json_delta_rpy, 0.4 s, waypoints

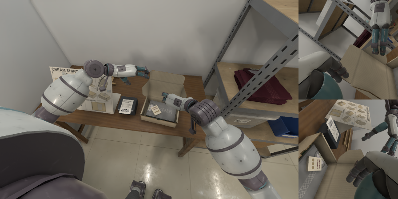R 536 17 195, 70 -1 -72, 8 99 7, 72, tips 21 12 153, 30 105 154, 6 105 154. L 574 265 252, 48 -22 -85, -39 82 -43, 107, tips 21 6 154, 30 -121 155, 5 -122 155. Base. Camera 104 24 755, 56 20 -80, 33 -94 0

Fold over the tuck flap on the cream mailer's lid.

{"right": {"position": {"x": 3.7, "y": 35.7, "z": 0.3}, "rotation": {"roll": -5.7, "pitch": -16.3, "yaw": 5.8}, "grip": 0.59, "thumb": {"thumb_x": 0.0, "thumb_y": 1.0, "thumb_z": 0.0}, "index": {"index_x": 0.0, "index_y": -1.2, "index_z": 0.0}, "middle": {"middle_x": 0.0, "middle_y": -1.4, "middle_z": 0.0}}, "left": {"position": {"x": 55.6, "y": 3.5, "z": -6.5}, "rotation": {"roll": -9.4, "pitch": 2.3, "yaw": 3.3}, "thumb": {"thumb_x": 0.0, "thumb_y": 0.1, "thumb_z": 0.0}, "index": {"index_x": -0.1, "index_y": 0.1, "index_z": 0.0}, "middle": {"middle_x": 0.1, "middle_y": -0.2, "middle_z": 0.0}}}
